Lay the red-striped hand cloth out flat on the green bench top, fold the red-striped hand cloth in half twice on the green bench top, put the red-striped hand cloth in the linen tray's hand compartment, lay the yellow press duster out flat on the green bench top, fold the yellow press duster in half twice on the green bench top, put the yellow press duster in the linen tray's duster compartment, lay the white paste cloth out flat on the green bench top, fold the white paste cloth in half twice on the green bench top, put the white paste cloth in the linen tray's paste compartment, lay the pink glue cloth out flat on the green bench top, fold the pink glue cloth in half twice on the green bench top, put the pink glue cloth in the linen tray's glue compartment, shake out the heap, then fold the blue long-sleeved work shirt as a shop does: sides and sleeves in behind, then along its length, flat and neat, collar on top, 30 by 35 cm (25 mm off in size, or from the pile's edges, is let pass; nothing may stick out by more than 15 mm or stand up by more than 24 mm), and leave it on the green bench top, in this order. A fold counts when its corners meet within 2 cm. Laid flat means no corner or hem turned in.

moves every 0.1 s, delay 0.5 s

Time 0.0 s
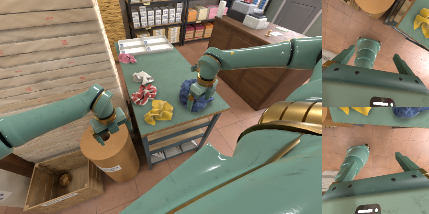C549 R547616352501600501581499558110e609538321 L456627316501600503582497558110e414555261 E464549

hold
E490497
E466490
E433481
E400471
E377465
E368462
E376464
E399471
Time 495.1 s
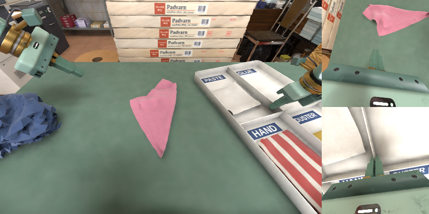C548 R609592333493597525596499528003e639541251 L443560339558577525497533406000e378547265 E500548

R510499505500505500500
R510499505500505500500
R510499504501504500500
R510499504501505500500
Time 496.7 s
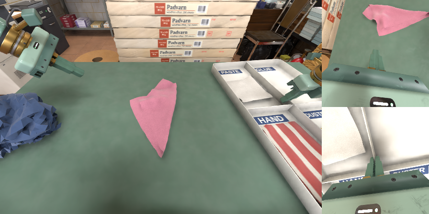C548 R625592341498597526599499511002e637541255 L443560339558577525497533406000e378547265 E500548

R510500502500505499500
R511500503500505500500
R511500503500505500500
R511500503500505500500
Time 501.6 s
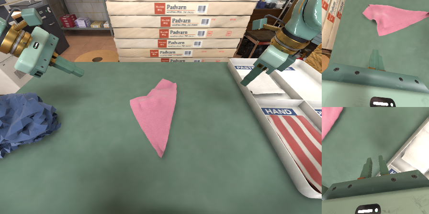C548 R572568338482597518566498575020e626532273 L443560339558577525497533406000e378547265 E500548

R497501485506486500500 L525517502501499503500
R497502482508484500500 L531521503501499505500
R496502482507484500500 L530521503501498505500
R495502483507483500500 L529522503501498504500
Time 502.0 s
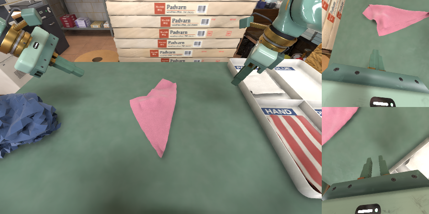C548 R565567338480597516558499581020e623532276 L443560339558577525497533406000e378547265 E500548

R495502483507483500500 L530522502501498504500
R496502483507483501500 L530520502501498505500
R496501482507483501500 L529519502502499504500
R495501482508484500500 L528520502502499504500
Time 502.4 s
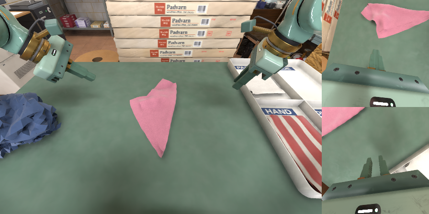C548 R564568332476595521542491590020e627535271 L453567340554580527497534406000e382550271 E500548

R495501484507485500500 L526519501501498504500
R497501490504490500500 L517512500
hold
hold
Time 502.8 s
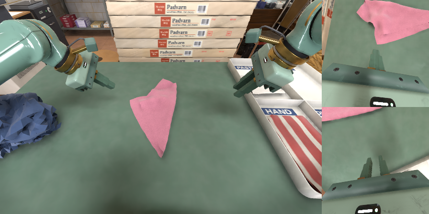C548 R562569324470592524518481596020e632538266 L466576342548583530498535406000e389554278 E500548

hold
hold
hold
R500500500e500497498 L500500500e501497499
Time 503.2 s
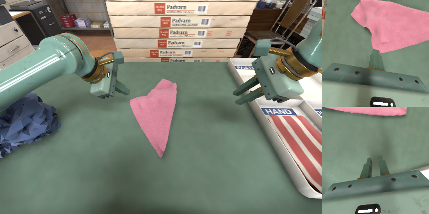C548 R561570319466591526502473596020e633539262 L475583342544584531498536407000e394557282 E500548

hold
R500500499e500496497 Le501496498
Re500496497 Le501497497
Re500494497 Le502495496
R500500499e499494496 L500500499e502495495
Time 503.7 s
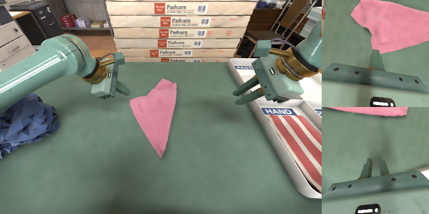C548 R561570319466591526501473596020e634539262 L475583342544584531498536407000e394556282 E500548

Re499493496 Le502494495
Re499491496 Le502493494
Re499490495 Le503492493
Re499489495 Le504491493
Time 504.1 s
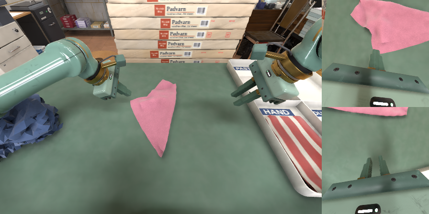C548 R561573321466591526501473596020e633540263 L475586344544584531498536407000e394558282 E500548

R500500499e498488495 L500501499e504490493
Re498488495 Le504489492
Re498487495 Le505488492
Re498487495 Le505489492
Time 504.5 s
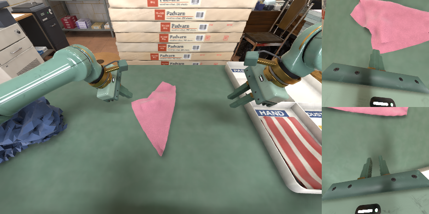C548 R561578323466591526501473596020e633542264 L475591346544584531498536407000e395560283 E500548

Re498487495 Le505489492
Re497487495 Le506488492
Re497487495 Le506487492
Re497486496 Le506487493
